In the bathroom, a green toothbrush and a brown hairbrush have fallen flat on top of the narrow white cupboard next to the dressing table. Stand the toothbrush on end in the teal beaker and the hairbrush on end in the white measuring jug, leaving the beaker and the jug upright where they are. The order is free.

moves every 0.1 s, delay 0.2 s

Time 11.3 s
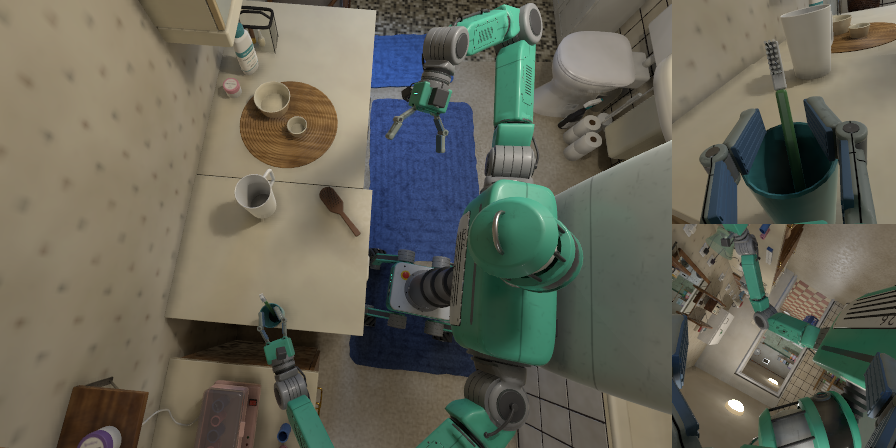C575 R548666342476550416594535494116e625673432 L455740244467506594594500533034e524690141

L515470459500501500540
L515466462500501500540
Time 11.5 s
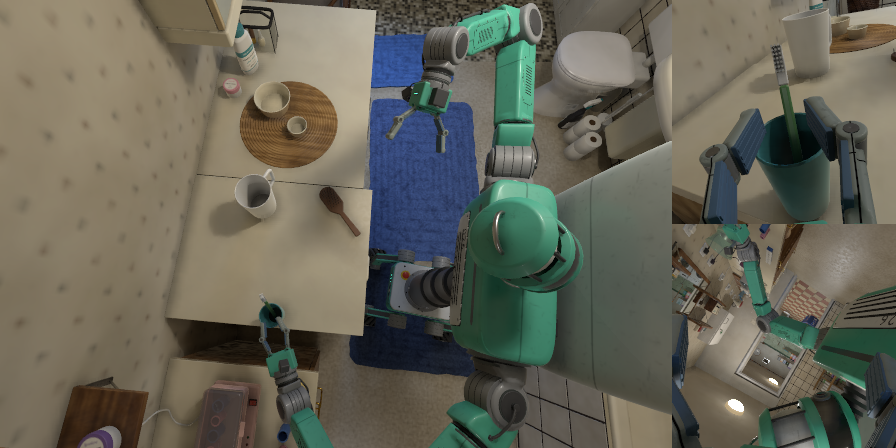C575 R548666342476550416594535494116e625673432 L457736235466506594594501534034e531687134

L513465466500501500540
L510469474500500500540
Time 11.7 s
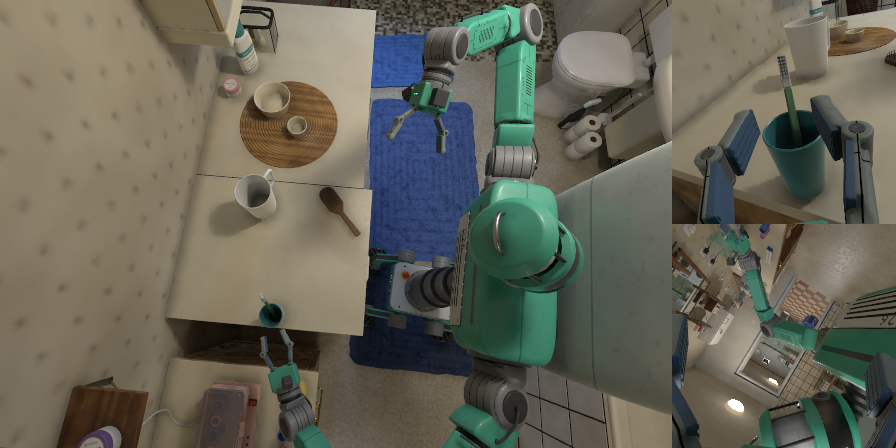C575 R548666341476550416594535494116e625673432 L460730227467506594594500533067e538683129

L507476481500500500528
L505486490
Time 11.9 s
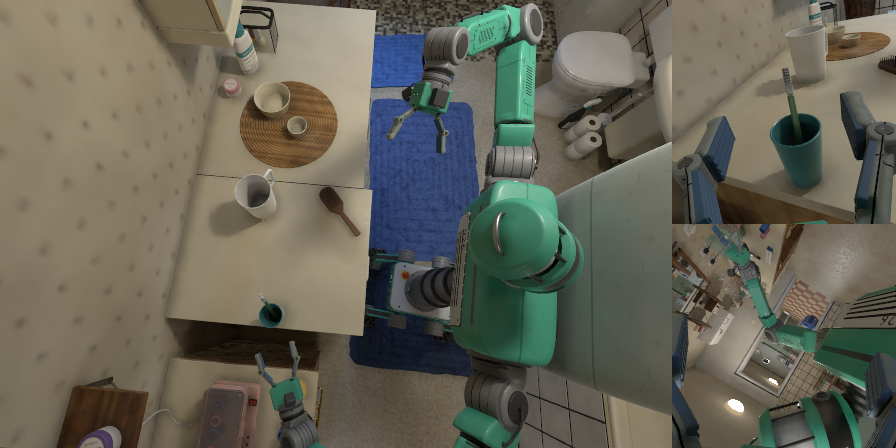C575 R548666341476550417594535494116e625672432 L463723220467506594594501533100e545681125

L502494497500501500500
hold
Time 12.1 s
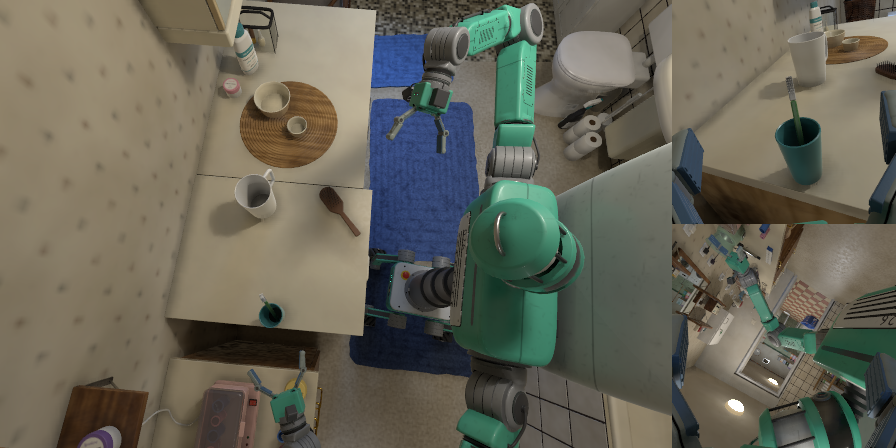C575 R548666341476550417594535494116e625672432 L464719216466506594594501534116e548681123

hold
R491509500502500501500e492499500
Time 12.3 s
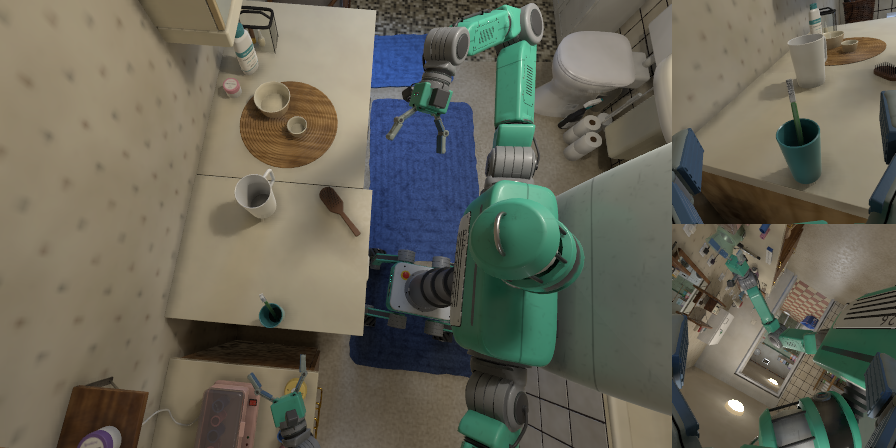C575 R548666341476550417594535494116e625672432 L464718216467506594594500533116e547681123

R481520500504500501500e483497499
R472532500511499502500e479489498
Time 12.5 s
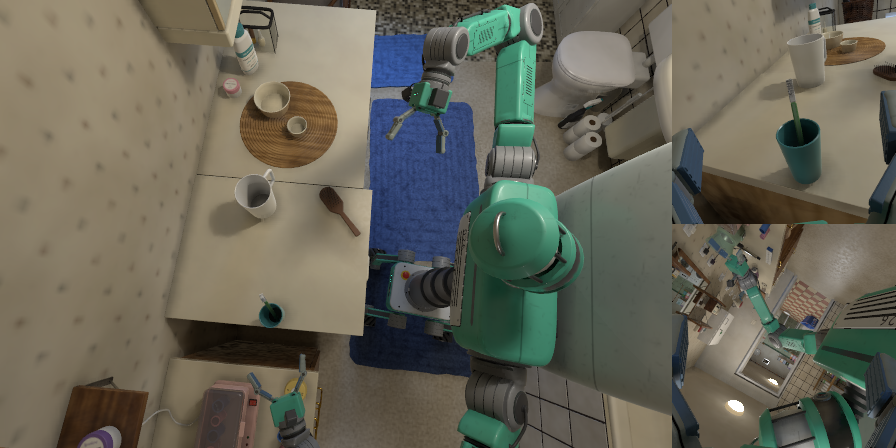C575 R548667341476550417594535494116e624672432 L464719216467506594594500533116e547681123

R468540500518499505500e474478493
R467545500524498506500e471470489
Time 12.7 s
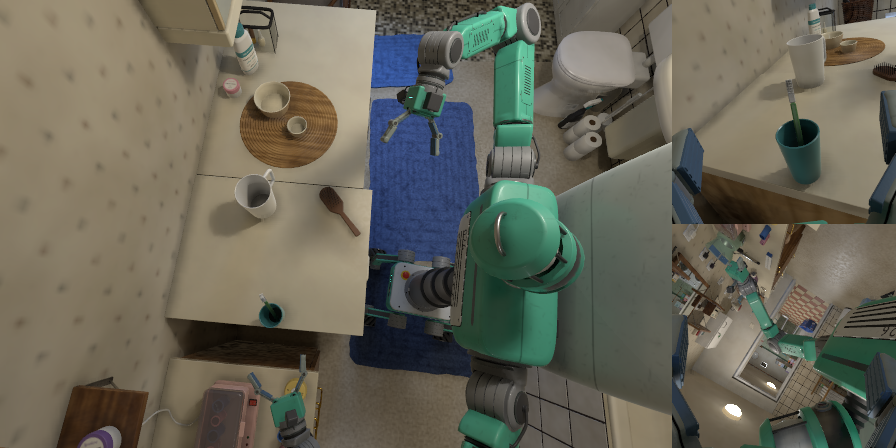C575 R542672341476553419593536496116e619671431 L464718216467506594594500533116e547681123

R469547500526497506493e468467485
R470548500527497505500e465466481
